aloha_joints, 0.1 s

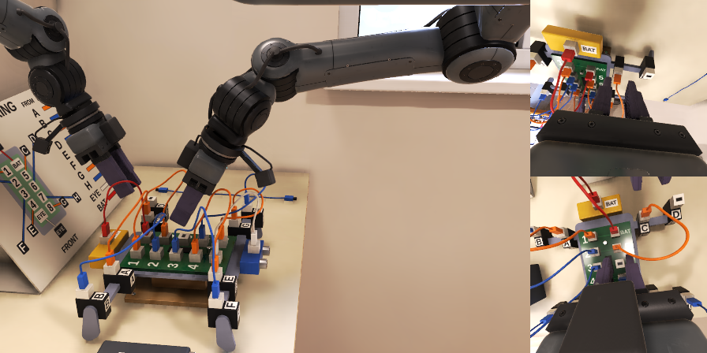R joints 46 0 -91 84 -46 -37 65, 305 216 125, 7 48 -87, 99 -14 0, 25. L joints 53 68 -86 95 -53 12 15, 381 322 141, -6 -48 -88, 99 -14 0, 25. Torso joints 610. Base. Camera -458 100 504, 92 -2 -38, -2 -100 0
[0.928, 1.178, -1.496, 1.660, -0.931, 0.208, 0.255, 0.27, 0.808, 0.002, -1.587, 1.465, -0.799, -0.639, 1.129, 0.27, 0.610, 0.000, 0.000, 0.000]

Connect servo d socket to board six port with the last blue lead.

[0.951, 1.206, -1.480, 1.682, -0.967, 0.223, 0.259, 0.27, 0.817, 0.033, -1.563, 1.530, -0.848, -0.655, 1.167, 0.27, 0.610, 0.000, 0.000, 0.000]
